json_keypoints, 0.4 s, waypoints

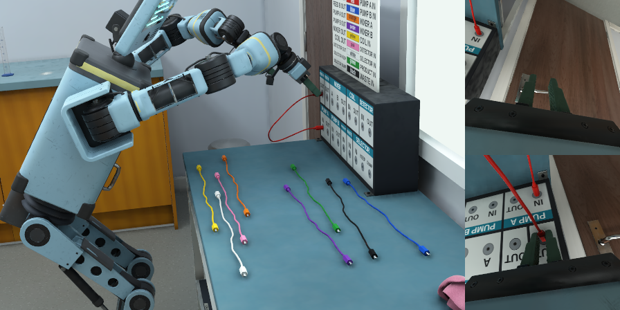R 741 9 1034, 65 0 -76, -1 100 -1, 13. L 631 207 1074, 63 10 -77, -15 99 0, 24. Base. Camera 206 -2057 1540, 11 94 -32, 99 -14 -6
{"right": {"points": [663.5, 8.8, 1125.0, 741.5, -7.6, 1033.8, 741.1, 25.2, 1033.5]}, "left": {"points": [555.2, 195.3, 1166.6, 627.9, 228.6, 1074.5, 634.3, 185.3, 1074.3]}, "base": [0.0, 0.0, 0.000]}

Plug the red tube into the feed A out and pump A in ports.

{"right": {"points": [662.7, 8.8, 1124.6, 740.7, -13.1, 1033.4, 740.2, 30.7, 1033.0]}, "left": {"points": [555.2, 195.0, 1166.6, 627.9, 228.4, 1074.5, 634.4, 185.1, 1074.3]}, "base": [-0.3, -0.1, 0.000]}
